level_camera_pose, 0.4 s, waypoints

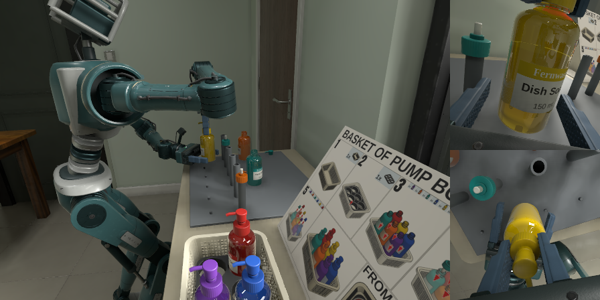R -78 246 904, 0 100 0, 2 0 -100, 31. L -70 346 901, 91 0 -42, -42 0 -91, 80. Base. Camera 1241, -1 34 94, 100 4 0
R480561476500600500502500400031 L483587475591500458458500409080 B500500500

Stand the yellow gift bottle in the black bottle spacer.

R480544471500600500502500400000
